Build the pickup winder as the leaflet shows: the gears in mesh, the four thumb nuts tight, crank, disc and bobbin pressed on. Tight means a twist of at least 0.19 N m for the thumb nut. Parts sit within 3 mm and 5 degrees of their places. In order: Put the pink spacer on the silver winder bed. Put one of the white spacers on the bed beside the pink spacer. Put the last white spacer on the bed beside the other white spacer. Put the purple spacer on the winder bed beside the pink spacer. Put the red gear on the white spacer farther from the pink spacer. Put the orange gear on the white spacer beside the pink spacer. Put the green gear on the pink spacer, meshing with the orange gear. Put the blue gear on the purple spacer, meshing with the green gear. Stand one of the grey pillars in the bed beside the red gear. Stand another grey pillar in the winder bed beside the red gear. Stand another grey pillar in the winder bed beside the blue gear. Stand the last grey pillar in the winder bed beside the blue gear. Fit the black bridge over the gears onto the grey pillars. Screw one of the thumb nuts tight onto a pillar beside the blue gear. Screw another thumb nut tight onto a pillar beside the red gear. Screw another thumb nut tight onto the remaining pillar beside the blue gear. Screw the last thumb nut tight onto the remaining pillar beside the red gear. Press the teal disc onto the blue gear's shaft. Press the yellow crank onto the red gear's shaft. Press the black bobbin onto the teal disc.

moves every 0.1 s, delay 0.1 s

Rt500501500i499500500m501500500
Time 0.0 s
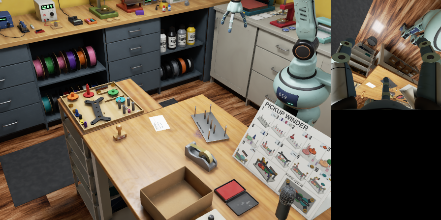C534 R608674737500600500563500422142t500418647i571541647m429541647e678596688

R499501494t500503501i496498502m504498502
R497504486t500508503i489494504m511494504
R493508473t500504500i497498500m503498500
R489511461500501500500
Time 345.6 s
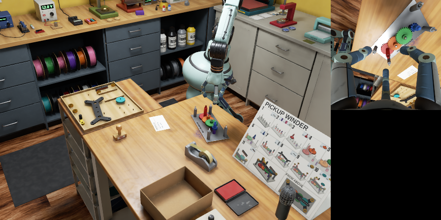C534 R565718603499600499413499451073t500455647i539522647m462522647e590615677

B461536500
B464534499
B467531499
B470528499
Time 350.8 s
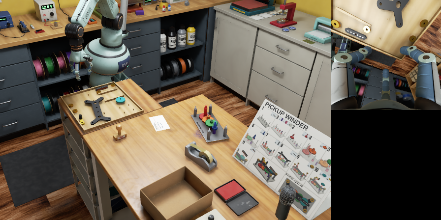C534 R387718657500600499413499451073t500455647i539522647m461522647e412615732

B497495500
hold
hold
R506503493500501500500
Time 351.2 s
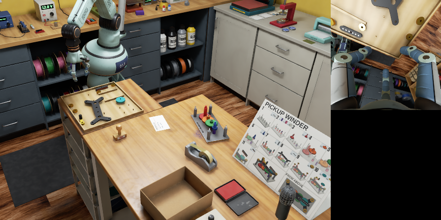C534 R384718656500600499413499451073t500455647i539522647m461522647e409615730

R511506485501502500500
R518509475502503499500
R524512468502504499500
R526513465502504499500
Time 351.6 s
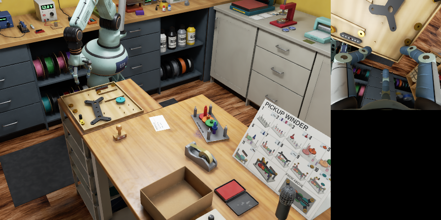C534 R389720650500600500411500454073t500455647i539522647m461522647e410620725

R526513465502505499500
R526514465502505499500
R527514464502505499500
R527514464502504499500
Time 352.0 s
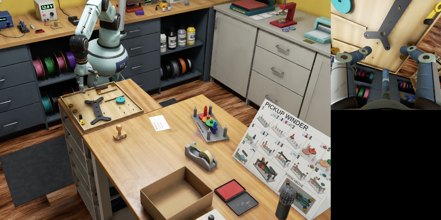C534 R400725635501600504408503460073t500455647i539522647m461522647e413634713

R525513466501504499500
R516513477
R505511489
R501509495
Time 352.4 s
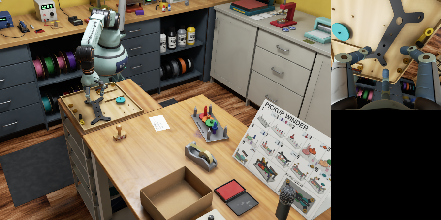C534 R410731622502600507406505466073t500455647i539522647m461522647e414654703

R501509496
R501506497500500500500
hold
hold
